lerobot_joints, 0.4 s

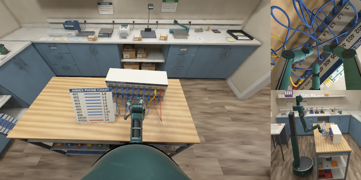R joints 2 5 111 1 -96 -12, 561 9 141, 86 12 -50, 48 14 86, 39, tips 0 -16 152, 24 14 153, -35 20 152. Torso joints 835. Base. Head 0 50. Camera 107 0 825, 64 0 -77, 0 -100 0
{"j1.pos": 1.6, "j2.pos": 5.3, "j3.pos": 110.9, "j4.pos": 0.7, "j5.pos": -95.9, "j6.pos": -11.9, "grip.pos": 27, "thumb_x.pos": 0.0, "thumb_y.pos": -15.9, "thumb_z.pos": 152.4, "index_x.pos": 24.1, "index_y.pos": 13.9, "index_z.pos": 152.6, "middle_x.pos": -34.8, "middle_y.pos": 20.1, "middle_z.pos": 152.2, "t1.pos": 834.6, "forward.pos": 0.0, "left.pos": 0.0, "turn_left.pos": 0.0, "pan.pos": -0.1, "tilt.pos": 50.0}

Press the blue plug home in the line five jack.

{"j1.pos": -1.4, "j2.pos": 3.6, "j3.pos": 111.4, "j4.pos": -2.1, "j5.pos": -93.8, "j6.pos": -9.6, "grip.pos": 27, "thumb_x.pos": 0.0, "thumb_y.pos": -15.9, "thumb_z.pos": 153.0, "index_x.pos": 24.3, "index_y.pos": 14.4, "index_z.pos": 152.3, "middle_x.pos": -34.6, "middle_y.pos": 19.5, "middle_z.pos": 152.1, "t1.pos": 834.6, "forward.pos": 0.2, "left.pos": 0.0, "turn_left.pos": 0.0, "pan.pos": -0.1, "tilt.pos": 50.0}
